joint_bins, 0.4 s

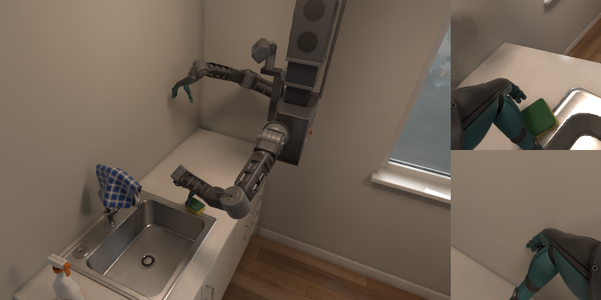R joints 97 16 -73 78 -120 91 -122, 636 -10 1344, 0 0 -100, 100 0 0, 96, tips 15 -12 123, 21 106 124, 4 106 125, -13 107 122. L joints 2 71 -22 110 97 -74 -87, 359 346 977, 4 10 -99, 26 96 10, 93, tips 15 7 124, 21 -101 125, 4 -101 126, -13 -101 122. Torso joints 581. Base. Camera -184 1363 2060, 30 -78 -55, -91 -40 6

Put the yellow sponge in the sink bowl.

128 128 128 128 128 128 128 255 128 128 128 128 128 128 128 128 128 128 128 128 127 114 118 114 115 133 118 246 128 128 128 128 128 128 128 128 128 128 128 128 128 128 128 128
